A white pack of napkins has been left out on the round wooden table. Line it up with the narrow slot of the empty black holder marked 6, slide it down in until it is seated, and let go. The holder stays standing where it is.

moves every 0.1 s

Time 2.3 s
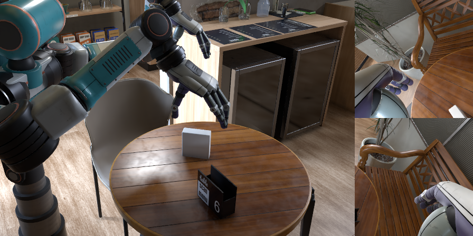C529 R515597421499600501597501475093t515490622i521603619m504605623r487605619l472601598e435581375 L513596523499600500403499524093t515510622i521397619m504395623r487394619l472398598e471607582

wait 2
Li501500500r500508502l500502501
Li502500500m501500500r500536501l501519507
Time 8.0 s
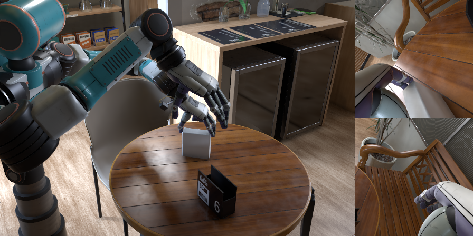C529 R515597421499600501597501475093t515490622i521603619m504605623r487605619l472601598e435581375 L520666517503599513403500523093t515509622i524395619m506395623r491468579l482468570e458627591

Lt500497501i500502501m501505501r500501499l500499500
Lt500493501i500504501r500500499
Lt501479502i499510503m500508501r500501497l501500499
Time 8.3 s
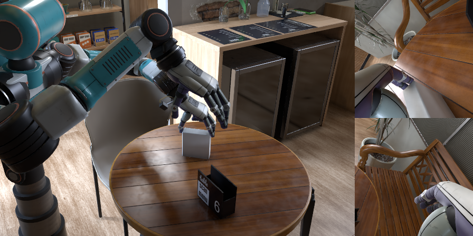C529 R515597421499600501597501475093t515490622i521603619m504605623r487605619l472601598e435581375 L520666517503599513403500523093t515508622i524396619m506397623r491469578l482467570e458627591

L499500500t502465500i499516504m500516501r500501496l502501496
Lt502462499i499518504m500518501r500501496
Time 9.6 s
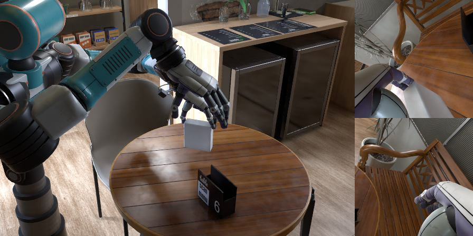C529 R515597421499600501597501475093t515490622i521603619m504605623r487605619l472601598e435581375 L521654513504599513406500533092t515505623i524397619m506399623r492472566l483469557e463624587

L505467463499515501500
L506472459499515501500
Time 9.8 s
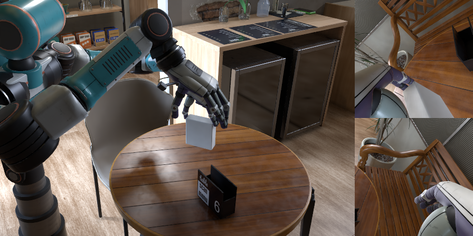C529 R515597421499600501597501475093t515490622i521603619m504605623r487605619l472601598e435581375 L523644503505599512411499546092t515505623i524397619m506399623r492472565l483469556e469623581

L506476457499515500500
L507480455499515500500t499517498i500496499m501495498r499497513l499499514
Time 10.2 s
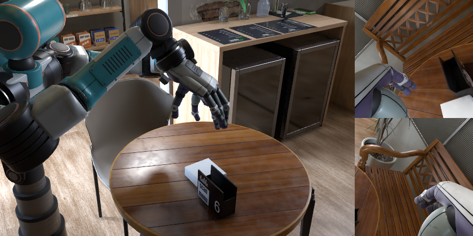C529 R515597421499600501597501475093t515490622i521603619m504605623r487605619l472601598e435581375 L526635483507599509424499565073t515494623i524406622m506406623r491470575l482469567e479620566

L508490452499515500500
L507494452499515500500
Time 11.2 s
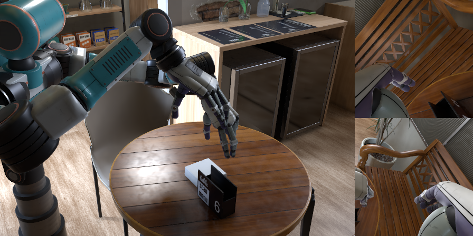C529 R515597421499600501597501475093t515490622i521603619m504605623r487605619l472601598e435581375 L531637452508599506450499587090t515505622i524401621m506400623r491468578l482468570e486619541

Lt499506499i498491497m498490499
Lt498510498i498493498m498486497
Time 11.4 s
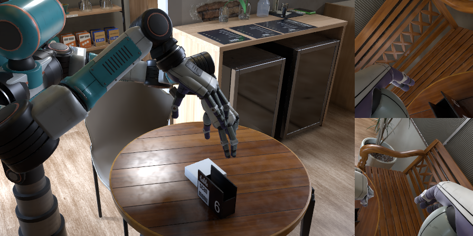C529 R515597421499600501597501475093t515490622i521603619m504605623r487605619l472601598e435581375 L531637452508599506450499587093t515508622i523396619m505394623r491468578l482468570e486619541

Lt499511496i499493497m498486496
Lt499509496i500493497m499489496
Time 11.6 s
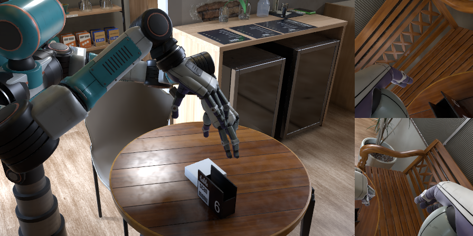C529 R515597421499600501597501475093t515490622i521603619m504605623r487605619l472601598e435581375 L531637452508599506450499587093t514514620i522394618m505387621r491468578l482468570e486619541

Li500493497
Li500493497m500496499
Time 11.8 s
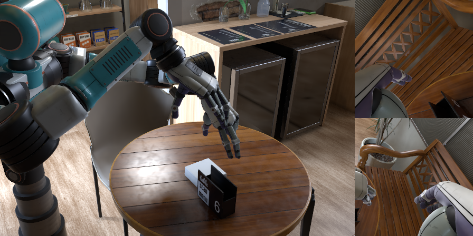C529 R515597421499600501597501475093t515490622i521603619m504605623r487605619l472601598e435581375 L531637452508599506450499587093t514519618i523388615m504381619r491468578l482468570e486619541

Li500493496
hold
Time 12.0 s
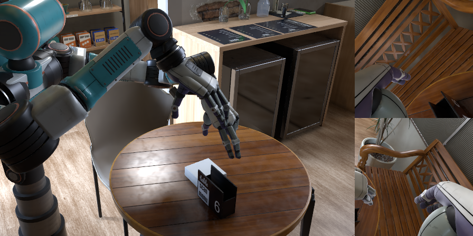C529 R515597421499600501597501475093t515490622i521603619m504605623r487605619l472601598e435581375 L531637452508599506450499587093t514519618i523385614m504380619r491468578l482468570e486620541

hold
L498501506498496500500
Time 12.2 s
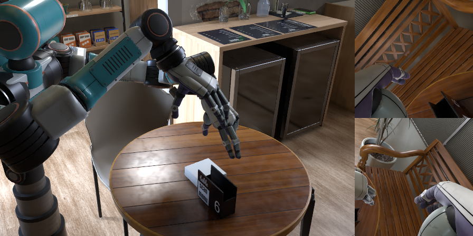C529 R515597421499600501597501475093t515490622i521603619m504605623r487605619l472601598e435581375 L531637453508599505450500586093t514519618i523382612m504380619r491468578l482468570e486620541

L497504511495491501500
L496507515492487502500
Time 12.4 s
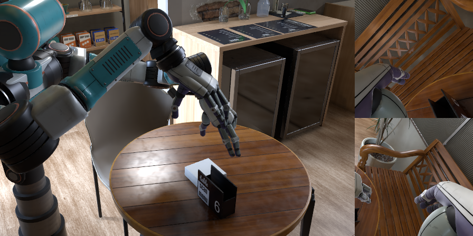C529 R515597421499600501597501475093t515490622i521603619m504605623r487605619l472601598e435581375 L530638455507600501443503582093t514519618i523382612m504380619r491468578l482468570e485621544

L496509518491484502500
L495510520491483502500
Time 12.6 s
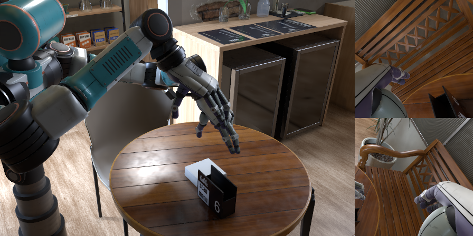C529 R515597421499600501597501475093t515490622i521603619m504605623r487605619l472601598e435581375 L529640459506600495433508573093t514519618i523382612m504380619r491468578l482468570e483625550

L495510520491483503500
L495510519491484503500
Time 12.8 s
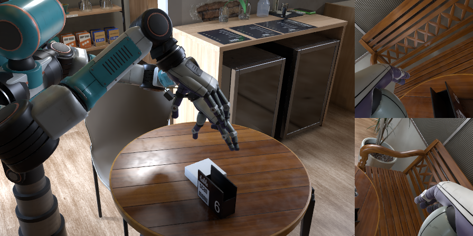C529 R515597421499600501597501475093t515490622i521603619m504605623r487605619l472601598e435581375 L528643463505599489423511563093t514519618i523382612m504380619r491468578l482468570e480629555

L496510518491484502500e488511522
L495510519491483502500
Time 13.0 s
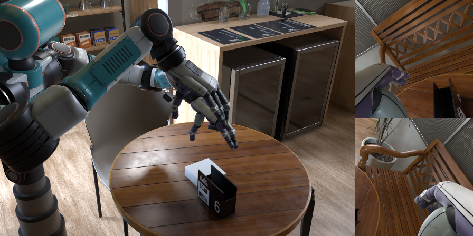C529 R515597421499600501597501475093t515490622i521603619m504605623r487605619l472601598e435581375 L528644466505599484418513555093t514519618i523382612m504380619r491468578l482468570e478631560

L495511519491483503500
L495511518491483503500
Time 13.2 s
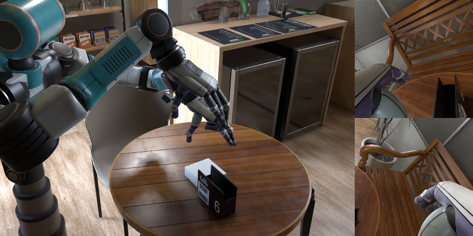C529 R515597421499600501597501475093t515490622i521603619m504605623r487605619l472601598e435581375 L526647471506597476410515540093t514519618i523382612m504380619r491468578l482468570e475634564

L494511518491484502500
L494512518491484502500
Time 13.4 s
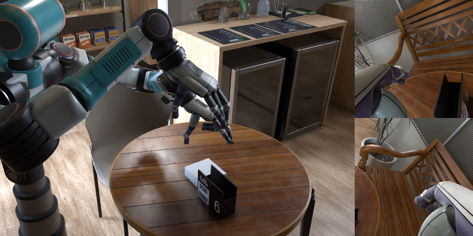C529 R515597421499600501597501475093t515490622i521603619m504605623r487605619l472601598e435581375 L525650475508595470405516527093t514519618i523382612m504380619r491468578l482468570e471637568

L495512518491483503500
L495513517492483503500
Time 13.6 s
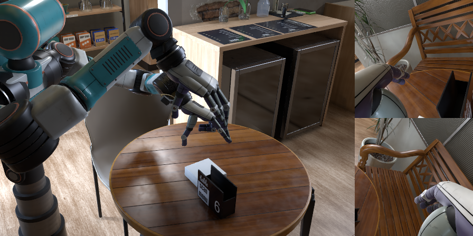C529 R515597421499600501597501475093t515490622i521603619m504605623r487605619l472601598e435581375 L524652478509594466403516517093t514519618i523382612m504380619r491468578l482468570e468640571

L495514516492484502500
L495514516491484502500
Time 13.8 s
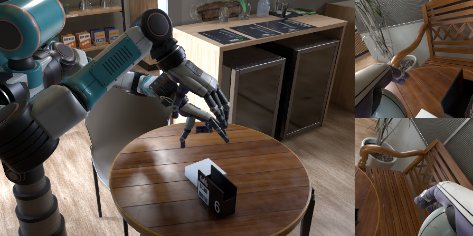C529 R515597421499600501597501475093t515490622i521603619m504605623r487605619l472601598e435581375 L523655481512591461401515504093t514519618i523382612m504380619r491468578l482468570e464643574

L495515515491483503500
L495516515491483503500
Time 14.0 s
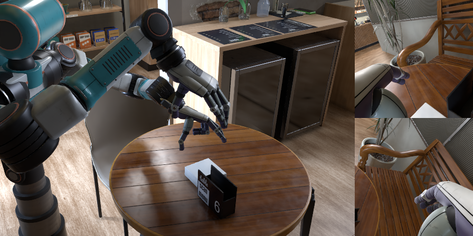C529 R515597421499600501597501475093t515490622i521603619m504605623r487605619l472601598e435581375 L522659485516588455402511486093t514519618i523382612m504380619r491468578l482468570e461646576

L495516514491483502500e486512507
L496517512491483502500
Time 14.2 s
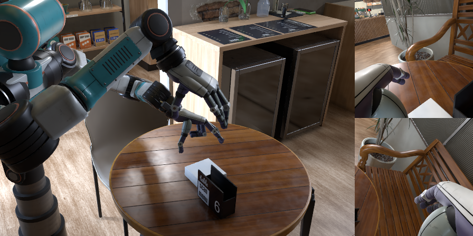C529 R515597421499600501597501475093t515490622i521603619m504605623r487605619l472601598e435581375 L522663488521585452404509473093t514519618i523382612m504380619r491468578l482468570e458649577

L496518509491484502500
L497517507492485502500
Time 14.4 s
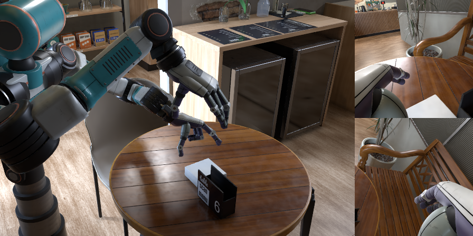C529 R515597421499600501597501475093t515490622i521603619m504605623r487605619l472601598e435581375 L521667490526582449408505461093t514519618i523382612m504380619r491468578l482468570e455653578

L498515505494487502500
L499512502495491501500
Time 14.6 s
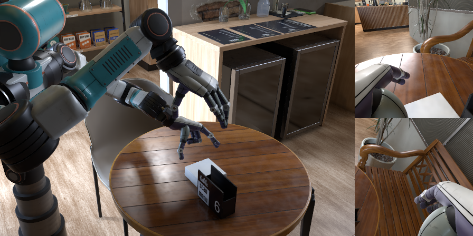C529 R515597421499600501597501475093t515490622i521603619m504605623r487605619l472601598e435581375 L521670491529580447412501453093t514519618i523382612m504380619r491468578l482468570e452656577

L499509501497494501500
L499504501498496501500
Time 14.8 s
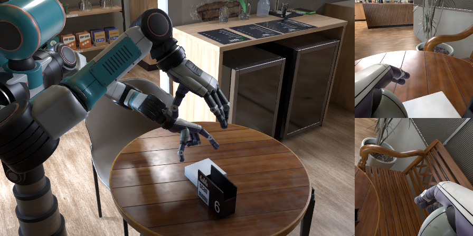C529 R515597421499600501597501475093t515490622i521603619m504605623r487605619l472601598e435581375 L521671491531579447414500450093t514519618i523382612m504380619r491468578l482468570e451658576

L500501500
hold
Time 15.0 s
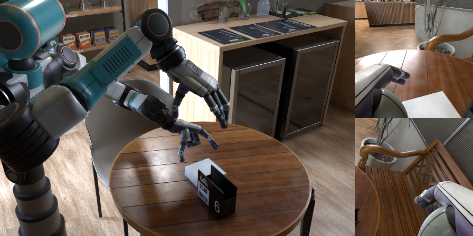C529 R515597421499600501597501475093t515490622i521603619m504605623r487605619l472601598e435581375 L521671491531579447414499449093t514519618i523382612m504380619r491468578l482468570e451658575

hold
L499509500
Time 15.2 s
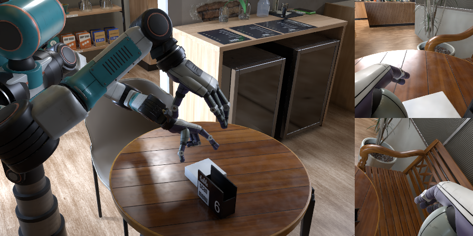C529 R515597421499600501597501475093t515490622i521603619m504605623r487605619l472601598e435581375 L521672491531579447414499449093t514519618i523382612m504380619r491468578l482468570e451658575

L499519500500499500500
L499525500e492505501
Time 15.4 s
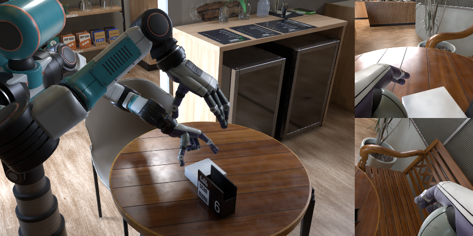C529 R515597421499600501597501475093t515490622i521603619m504605623r487605619l472601598e435581375 L521677491531579447414499448093t514519618i523382612m504380619r491468578l482468570e449659575

L499526501
L500521501
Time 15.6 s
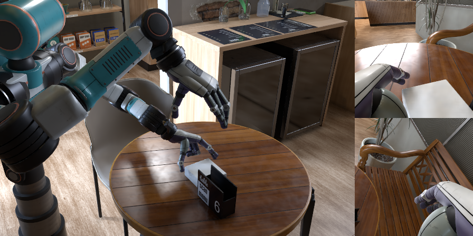C529 R515597421499600501597501475093t515490622i521603619m504605623r487605619l472601598e435581375 L521683491531579447415499448093t514519618i523382612m504380619r491468578l482468570e448660576

L499514500
L500506500
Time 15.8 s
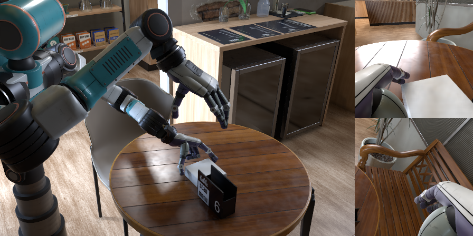C529 R515597421499600501597501475093t515490622i521603619m504605623r487605619l472601598e435581375 L521685491531579447414499448093t514519618i523382612m504380619r491468578l482468570e446661576

hold
hold
hold
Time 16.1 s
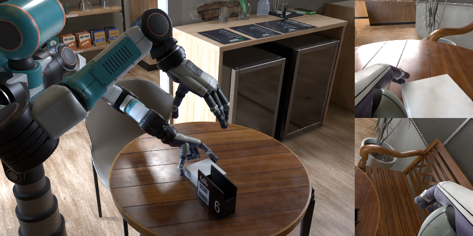C529 R515597421499600501597501475093t515490622i521603619m504605623r487605619l472601598e435581375 L521685491531579447415499448093t514519618i523382612m504380619r491468578l482468570e446662576

L499499500t501486504i501518508m502519504
Lt501485505i501516508m502517505
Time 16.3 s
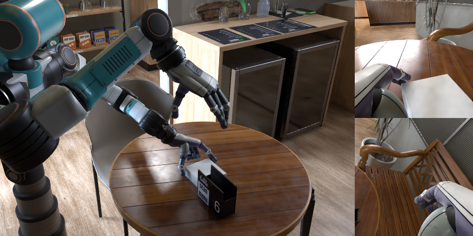C529 R515597421499600501597501475093t515490622i521603619m504605623r487605619l472601598e435581375 L521685491531579447415499448093t514512620i523391617m505390621r491468578l482468570e446662576

Lt502477505i501517507m501518504r500501497l501500499
Lt501496501i500503501m500504501r500500499l500499501
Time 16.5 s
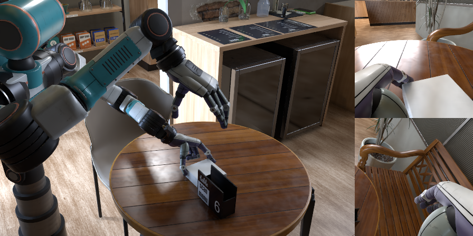C529 R515597421499600501597501475093t515490622i521603619m504605623r487605619l472601598e435581375 L521685491531579447415499448093t515508622i524394618m506397623r491469578l482468569e446662576

Lt500493501i499505502m500501500
Lt500481502i499510503m500507501r500501497l501500499
Lt501468501i499516504m500515501r500501496l501501496
Lt501463500i499518505m500517501r500501496l502501496
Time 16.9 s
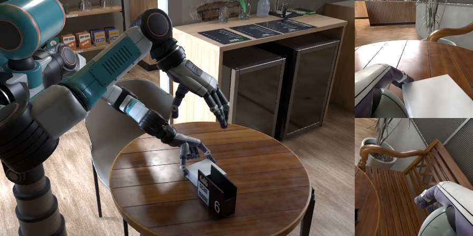C529 R515597421499600501597501475093t515490622i521603619m504605623r487605619l472601598e435581375 L521685491532579447415499448093t515507622i524395619m506398623r491469577l482468569e446662576

L499496501t501464500r500501496l502500496
L498487504t501466500m500514501r500501496l502500496
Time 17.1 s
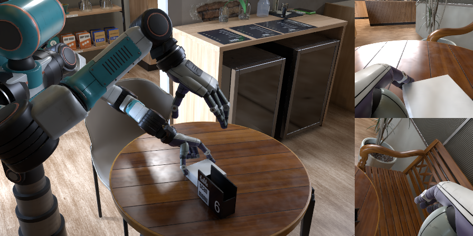C529 R515597421499600501597501475093t515490622i521603619m504605623r487605619l472601598e435581375 L520685491532579447415499448093t514507622i525397619m506400624r491470574l483469565e446661576

L498480505503502501500t502467500i498514504r500501496l501501496
L498479505508507504500r500501496l500501496
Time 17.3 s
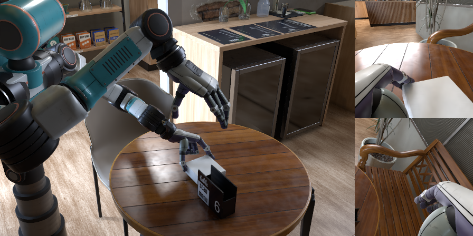C529 R515597421499600501597501475093t515490622i521603619m504605623r487605619l472601598e435581375 L520680493530580448414500449093t514507622i525398619m506400624r491470572l484469562e447660577

L499480504511510506500r500501496l500501496
L500481503512512506500m501513501r500501496e520478503
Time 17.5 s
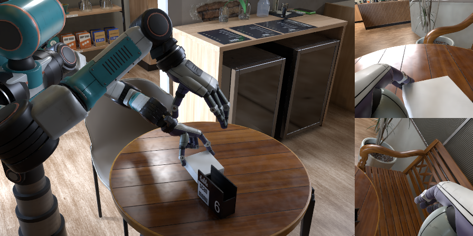C529 R515597421499600501597501475093t515490622i521603619m504605623r487605619l472601598e435581375 L520677493525584452411500454093t514507622i524397619m506400624r491471570l483470560e451656578

L500483502513512506500i498513503r500500496l500499498
L500484503514512506500t502468500r500500496
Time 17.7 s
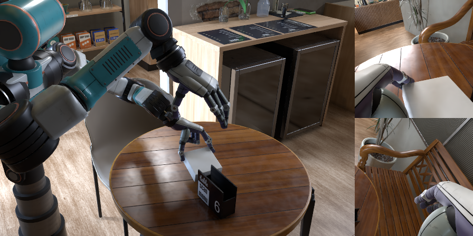C529 R515597421499600501597501475093t515490622i521603619m504605623r487605619l472601598e435581375 L519673494515590460407500464093t514507622i524397619m506400624r492471568l483470558e455651578

L501486503514512505500t502467500r500500496
L501487502514512504500
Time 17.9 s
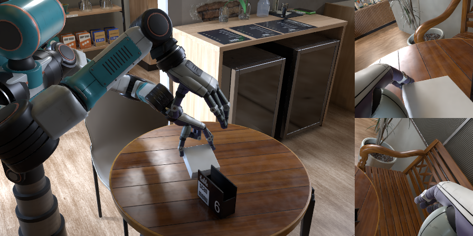C529 R515597421499600501597501475093t515490622i521603619m504605623r487605619l472601598e435581375 L519670495508595469404500473093t514507622i524397619m506400624r492471566l483469557e459648577

L501488501514512503500
L501489501514512503500
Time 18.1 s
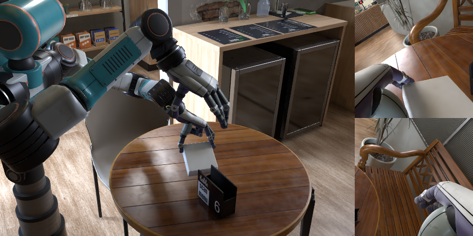C529 R515597421499600501597501475093t515490622i521603619m504605623r487605619l472601598e435581375 L519668496504598479402500482093t514506622i524397619m506400624r492471565l483469557e462645575

L501490501514512502500
L501490500514512501500
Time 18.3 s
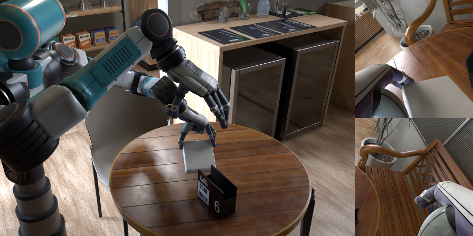C529 R515597421499600501597501475093t515490622i521603619m504605623r487605619l472601598e435581375 L519666497501599487401500488093t514506622i524397619m506400624r492471565l483469557e465642574

L501492500514512501500
L501493500514512500500
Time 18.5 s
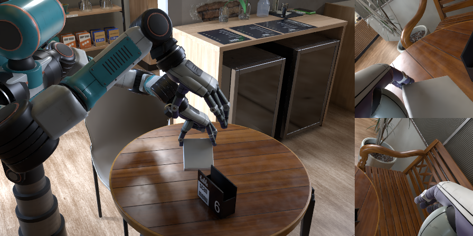C529 R515597421499600501597501475093t515490622i521603619m504605623r487605619l472601598e435581375 L520664497499600500400499500093t514506622i524397619m506400624r492471565l483469557e468640572

L501494499514512499500
L501495499514512499500
